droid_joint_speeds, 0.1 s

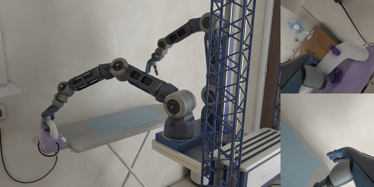R joints -1 1 6 116 -10 26 14, 652 -81 1195, 0 0 -100, 100 0 0, 81, tips 13 -10 103, 18 89 104, 3 90 105, -11 90 102. L joints 13 65 -39 62 3 40 62, 749 561 969, 0 0 -100, 0 -100 0, 0, tips 13 -40 100, 18 -45 103, 3 -38 101, -10 -42 97. Torso joints 600. Camera -619 1012 1498, 76 -60 -25, -62 -79 0

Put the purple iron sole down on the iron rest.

[0.00, 0.00, 0.00, 0.00, 0.00, 0.00, 0.00, 0.00, 0.000, 0.000, 0.000, 0.000, 0.000, 0.000, 0.000, 0.000, 0.000, 0.000, 0.000, 0.000, 0.00, 0.03, 0.00, 0.00, 0.00, -0.02, 0.01, 1.00, 0.000, 0.000, 0.000, 0.000, 0.000, 0.000, 0.000, 0.000, 0.000, 0.000, 0.000, 0.000, 0.000]
